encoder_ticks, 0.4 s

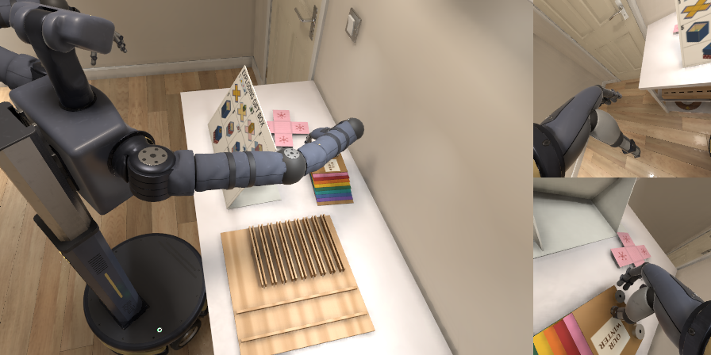R joints 79 37 -91 37 129 -75 -88, 651 -319 59, 0 0 -100, 18 98 0, 41, tips 15 19 125, 24 74 126, 6 74 126, -10 40 66, -21 39 60. L joints 61 124 -42 143 100 -58 30, 317 374 282, 0 0 -100, -100 0 0, 96, tips 15 12 123, 21 -106 124, 4 -106 125, -13 -107 122, -28 -104 102. Torso joints 665. Base. Camera -168 -729 1002, 50 38 -78, 66 -75 6
2949,2466,1018,2468,3510,1199,1043,41,15,19,125,24,74,126,6,74,126,-10,40,66,-21,39,60,2740,3461,1571,3670,3188,1390,2393,96,15,12,123,21,-106,124,4,-106,125,-13,-107,122,-28,-104,102,665,0,0,2048

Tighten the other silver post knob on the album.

2949,2466,1017,2468,3510,1199,1044,23,15,29,125,24,64,126,6,64,126,-10,40,67,-21,39,60,2740,3461,1570,3669,3188,1390,2393,96,15,12,123,21,-106,124,4,-106,125,-13,-107,122,-28,-104,102,665,0,0,2048
